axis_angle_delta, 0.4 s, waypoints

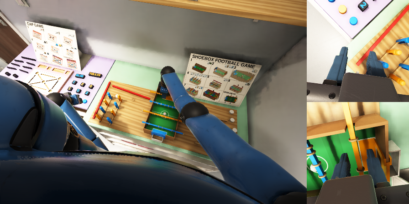R 588 82 75, 0 0 -100, 100 -2 0, 32. L 329 538 194, 40 29 -87, 59 -80 0, 36. Base. Camera 93 18 876, 46 13 -88, 28 -96 0

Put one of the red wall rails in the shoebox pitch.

right position: -1.5 -4.3 3.3; rotation: 0.28 -0.01 -0.96 10.8
left position: 0.7 -1.9 -6.5; rotation: -0.32 0.61 -0.73 22.9
base: 0.0 0.0 0.0
